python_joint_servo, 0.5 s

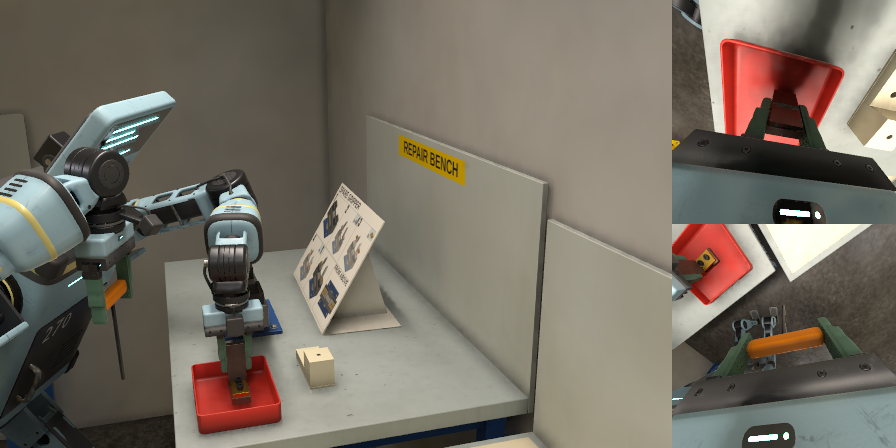R joints 154 58 -82 113 -57 114 -121, 380 -283 1143, 0 1 -100, 10 -100 -1, 89. L joints 137 4 -105 87 -72 77 13, 485 -42 921, 0 0 -100, 90 43 0, 36. Torso joints 364. Base. Camera 913 -1184 1546, -18 94 -28, 98 19 -2
right.servo_j([2.680, 1.014, -1.431, 1.980, -0.992, 1.992, -2.120])
right.gripper.move(0.089)
left.servo_j([2.399, 0.074, -1.839, 1.512, -1.252, 1.352, 0.233])
left.gripper.move(0.036)
torso.move(0.364)
base.move(0.000, 0.000, 0.000)

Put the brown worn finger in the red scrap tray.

right.servo_j([2.678, 1.015, -1.432, 1.982, -0.993, 1.990, -2.120])
right.gripper.move(0.079)
left.servo_j([2.390, 0.074, -1.843, 1.512, -1.259, 1.345, 0.233])
left.gripper.move(0.026)
